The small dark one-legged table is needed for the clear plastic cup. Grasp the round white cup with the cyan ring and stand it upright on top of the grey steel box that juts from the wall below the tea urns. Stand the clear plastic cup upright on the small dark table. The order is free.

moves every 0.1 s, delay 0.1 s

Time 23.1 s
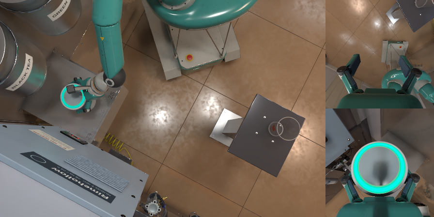C585 R414772283426564479472500596090e463686350 L655741313500600500404500471096e629687381

R479515506500506500500
R490516503
R497515502
R499511501
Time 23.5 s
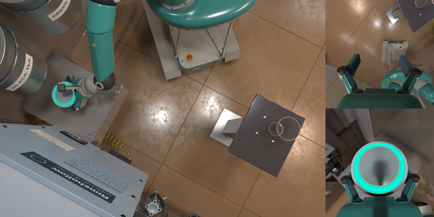C585 R406779285425564484479500598090e458691346 L655741313500600500404500471096e630687381

R500505501
hold
R501499501
hold
R500500500500500500514
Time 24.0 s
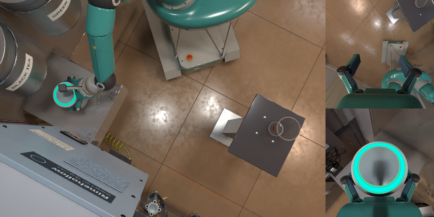C585 R405781285425564484479500598090e458692344 L655741313500600500404500471096e629687381

hold
hold
hold
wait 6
R514498503
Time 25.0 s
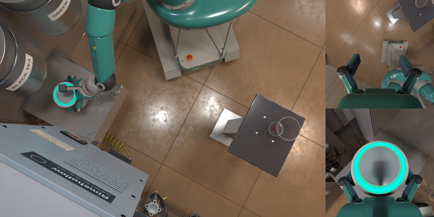C585 R406782285425564484479500598096e458692344 L655741313500600500404500471096e629687381

R528495506
R538486509
R541478510
R542475510
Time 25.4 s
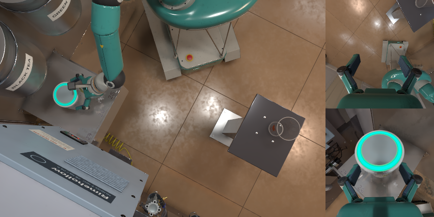C585 R416779287425564484479500598096e461689346 L655741313500600500404500471096e629687381

R543477509
R540481509
R534484508
R520491505
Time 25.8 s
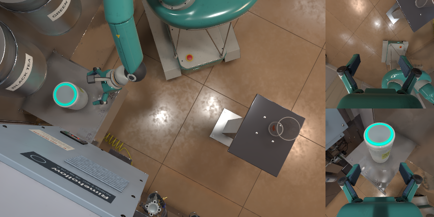C585 R434770291425564483479500598096e468682351 L655741313500600500404500471096e629687381

hold
hold
R499499500
hold
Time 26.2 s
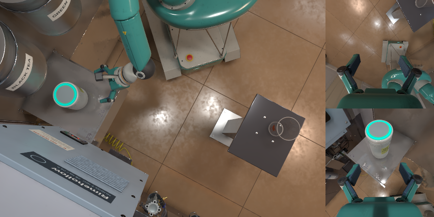C585 R439768292425564484479500598096e470681352 L655741313500600500404500471096e629687381

hold
hold
hold
hold
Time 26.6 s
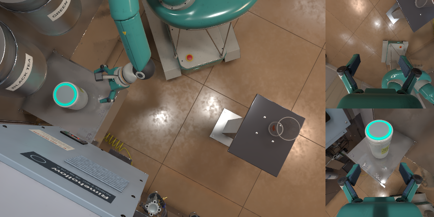C585 R439768292425564484479500598096e470681352 L655741313500600500404500471096e629687381

hold
hold
hold
